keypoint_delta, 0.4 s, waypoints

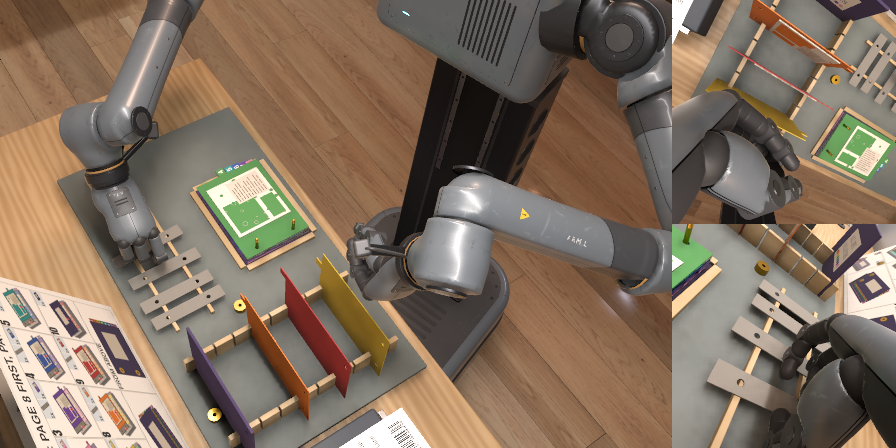R -242 1069 658, 0 100 0, 47 0 -88, 15, tips 18 24 107, 26 68 109, 6 44 75, -13 40 67. L 86 834 537, -30 36 88, 5 -92 39, 5, tips 17 -36 124, 24 -58 124, 6 -58 124, -14 -58 121. Camera 1091, 5 83 56, 100 -6 0

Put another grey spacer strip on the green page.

R499506501498501503503501495t500499500i500500500m500500500r500500500 L500500500t501499500i500501500m500500500r500500500
